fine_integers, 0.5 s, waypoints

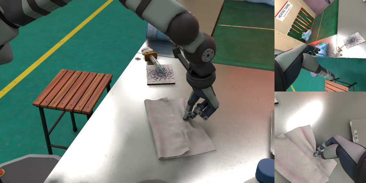R 492 -439 17, -49 13 -86, 84 -21 -51, 0, tips 12 31 106, 14 43 105, 6 37 56, -9 34 51. L 434 -49 235, 0 0 -100, -100 0 0, 81, tips 13 10 103, 18 -89 104, 3 -89 105, -11 -90 102. Camera 130 -946 543, 32 75 -58, 90 -43 -5
49185,-43863,1675,-21192,-16490,4474,0,1218,3092,10592,1401,4260,10533,565,3696,5632,-853,3391,5099,43424,-4924,23523,22218,-22210,-55,8060,1260,1029,10332,1776,-8900,10427,337,-8949,10526,-1057,-9013,10209

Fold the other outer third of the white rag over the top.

49431,-43903,3927,-22275,-17319,3364,35,1334,4405,10208,1529,3406,10248,564,3693,5500,-853,3491,4867,43397,-4898,23539,22219,-22209,-24,8060,1260,1028,10332,1776,-8900,10427,337,-8949,10526,-1057,-9013,10209
